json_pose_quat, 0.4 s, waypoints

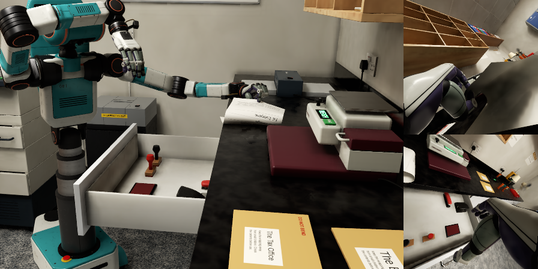R 443 86 1120, 0 0 -100, 100 0 0, 93, tips 15 -10 122, 21 103 119, 4 105 123, -13 105 119, -28 101 98. L 612 549 974, 83 -21 -51, -50 11 -86, 0, tips 17 -39 104, 20 -52 102, 7 -33 70, -8 -29 64, -17 -31 56. Camera 1668 -584 1354, -74 59 -32, 62 79 1
{"right": {"position": [0.443, 0.086, 1.120], "rotation": [0.000, -0.707, -0.707, 0.001], "gripper": 0.093, "thumb": [0.015, -0.010, 0.122], "index": [0.021, 0.103, 0.119], "middle": [0.004, 0.105, 0.123], "ring": [-0.013, 0.105, 0.119], "little": [-0.028, 0.101, 0.098]}, "left": {"position": [0.612, 0.549, 0.974], "rotation": [0.300, -0.538, 0.683, -0.394], "gripper": 0.000, "thumb": [0.017, -0.039, 0.104], "index": [0.020, -0.052, 0.102], "middle": [0.007, -0.033, 0.070], "ring": [-0.008, -0.029, 0.064], "little": [-0.017, -0.031, 0.056]}}

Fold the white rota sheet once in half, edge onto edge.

{"left": {"position": [0.613, 0.548, 0.974], "rotation": [0.299, -0.538, 0.683, -0.393], "thumb": [0.018, -0.045, 0.100], "index": [0.021, -0.046, 0.097], "ring": [-0.009, -0.029, 0.063], "little": [-0.016, -0.031, 0.057]}}
